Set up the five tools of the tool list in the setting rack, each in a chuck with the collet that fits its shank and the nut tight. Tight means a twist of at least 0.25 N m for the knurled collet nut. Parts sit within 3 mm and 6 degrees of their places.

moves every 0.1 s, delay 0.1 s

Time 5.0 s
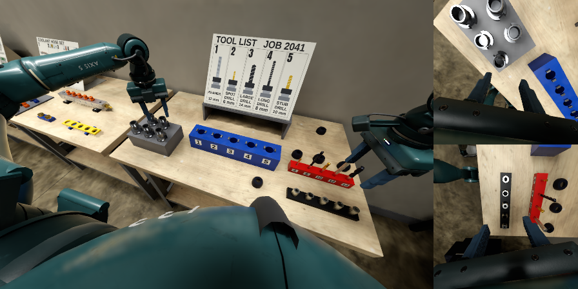C548 R592582297500600501517499599063e632530231 L446583358500600499594500534053e392533306 E517548

R511509496500512499500 L496506500501496500500
R509507497500510499497 L497505500500497500500
R506504497500507500500 L498503500500498500500
R504503498500504500500 L498502500500499500503
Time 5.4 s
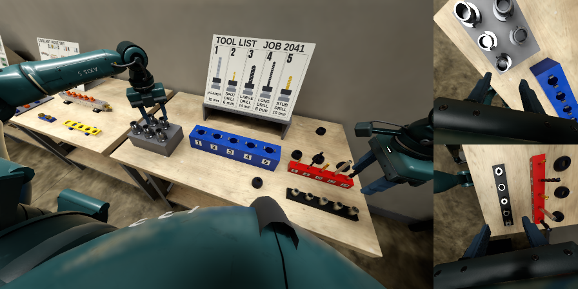C548 R597586295501600500533499594060e633532228 L444586358500600500592500538053e391534306 E517548

R502502499500502500500 L499501500
L500500501500500500497
L500500500
L500500500
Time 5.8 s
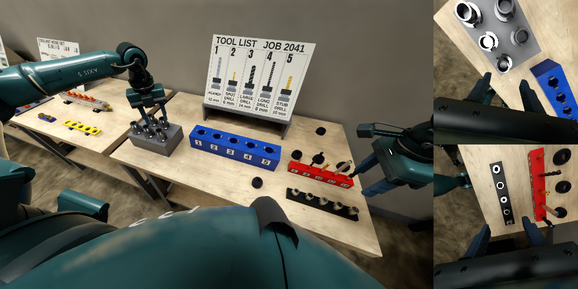C548 R597587295501600500536499593060e633532227 L444587358500600500592500539050e391534305 E517548

hold
hold
L499503500
L498506500
L497509500
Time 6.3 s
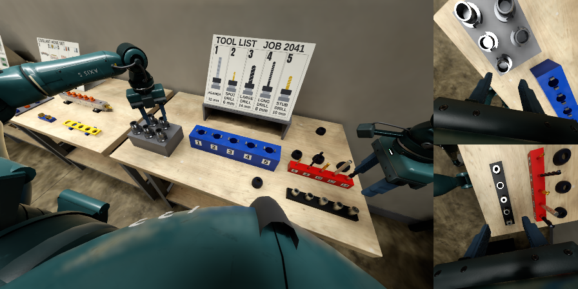C548 R597587295501600500536499593060e633532227 L443588358500600500592500539050e391534305 E517548

L496513501
L495517502500499500500
L495521502
L497522501
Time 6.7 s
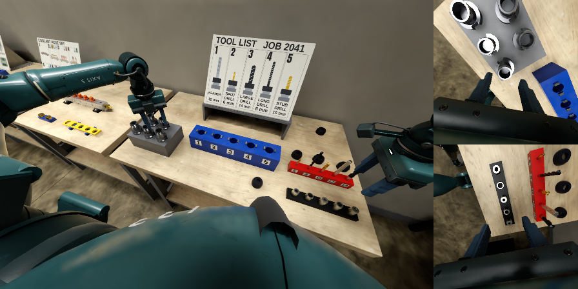C548 R597587295501600500536499593060e633532227 L442595359500600500592500540050e390536305 E517548

L498521501
L500518501
L500516500
L500511500
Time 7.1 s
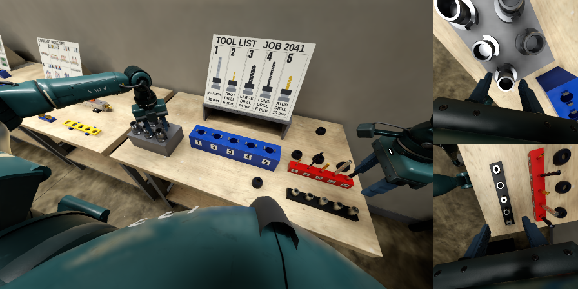C548 R597587295501600500536499593060e633532227 L441603359500600500592500540050e391539305 E517548

L500507500
hold
hold
hold
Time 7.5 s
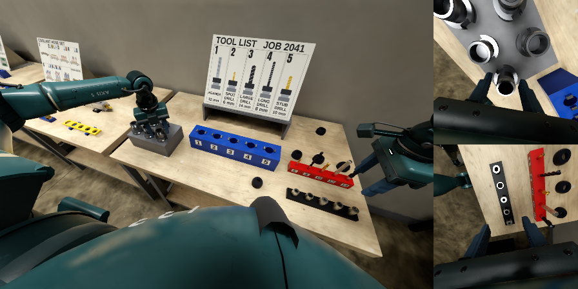C548 R597587295501600500536499593060e633532227 L441605359500600500592500540050e391539305 E517548

L500500500500500500460
L500500500500500500460
L500500500500500500460
L500500500500500500461
hold
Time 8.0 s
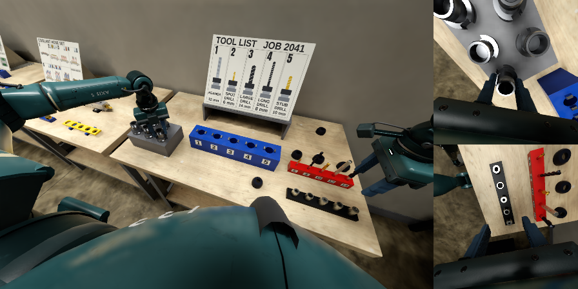C548 R597587295501600500536499593060e633532227 L441605359500600500592500540031e391539305 E517548

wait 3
L500496500
L500490500
L500481500
L500473500
